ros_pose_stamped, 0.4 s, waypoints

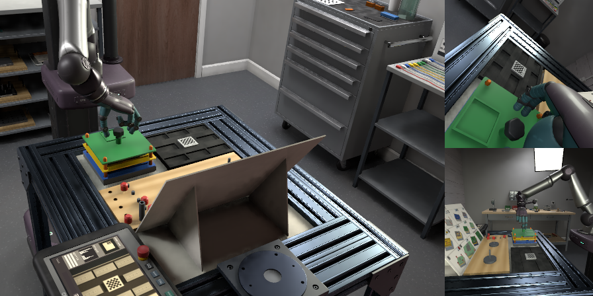R 519 -41 963, 1 0 -100, 2 100 0, 54, tips 15 12 124, 24 81 125, 6 81 126, -10 40 66, -21 39 59. Base. Camera 1597 -443 1643, -69 49 -53, 53 84 9
pose: {position: {x: 0.5191, y: -0.0407, z: 0.9628}, orientation: {x: 0.011, y: 1.000, z: 0.000, w: 0.003}}
gripper: {position: 0.0538}
thumb: {thumb_x: 0.0150, thumb_y: 0.0125, thumb_z: 0.1244}
index: {index_x: 0.0239, index_y: 0.0814, index_z: 0.1251}
middle: {middle_x: 0.0062, middle_y: 0.0811, middle_z: 0.1256}
ring: {ring_x: -0.0102, ring_y: 0.0403, ring_z: 0.0657}
little: {little_x: -0.0215, little_y: 0.0388, little_z: 0.0593}
base: {forward: 0.0000, left: 0.0000, turn_left: 0.000}

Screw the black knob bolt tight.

pose: {position: {x: 0.5193, y: -0.0421, z: 0.9619}, orientation: {x: -0.338, y: 0.941, z: -0.001, w: -0.001}}
gripper: {position: 0.0537}
thumb: {thumb_x: 0.0148, thumb_y: 0.0126, thumb_z: 0.1244}
index: {index_x: 0.0240, index_y: 0.0821, index_z: 0.1252}
middle: {middle_x: 0.0062, middle_y: 0.0811, middle_z: 0.1257}
ring: {ring_x: -0.0103, ring_y: 0.0402, ring_z: 0.0657}
little: {little_x: -0.0212, little_y: 0.0391, little_z: 0.0590}
base: {forward: 0.0000, left: -0.0001, turn_left: 0.000}
